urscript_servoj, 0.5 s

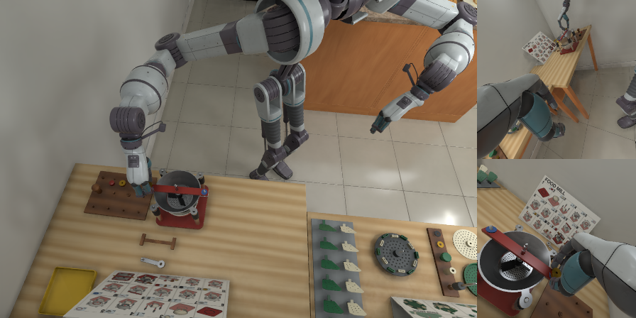R joints -48 23 82 113 70 -68 -7, 41 -811 187, -1 1 -100, 78 -62 -1, 18, tips 21 39 153, 33 79 154, 9 76 154. L joints 76 52 -75 133 85 -60 -15, 413 24 225, -3 -2 -100, 2 100 -2, 23, tips 21 -28 153, 22 -88 154, 9 -54 93. Torso joints 544. Base. Camera 552 -855 1113, -36 34 -87, 64 77 3
servoj([-0.8327, 0.3951, 1.4229, 1.9750, 1.2264, -1.1790, -0.1235]) # right
rq_move(216) # right
set_thumb([0.021, 0.039, 0.153]) # right
set_index([0.033, 0.079, 0.154]) # right
set_middle([0.009, 0.076, 0.154]) # right
servoj([1.3351, 0.9034, -1.3091, 2.3203, 1.4837, -1.0429, -0.2580]) # left
rq_move(205) # left
set_thumb([0.021, -0.028, 0.153]) # left
set_index([0.022, -0.088, 0.154]) # left
set_middle([0.009, -0.054, 0.093]) # left
set_torso([0.544])
set_base([0.000, 0.000, 0.0000])

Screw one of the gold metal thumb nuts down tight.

servoj([-0.6527, 0.4037, 1.3407, 2.1572, 0.5303, -1.5719, 0.8905]) # right
rq_move(252) # right
set_thumb([0.023, 0.051, 0.149]) # right
set_index([0.032, 0.074, 0.153]) # right
set_middle([0.009, 0.069, 0.152]) # right
servoj([1.3434, 0.9031, -1.3039, 2.3257, 1.4834, -1.0468, -0.2518]) # left
set_index([0.022, -0.089, 0.154]) # left
set_torso([0.542])
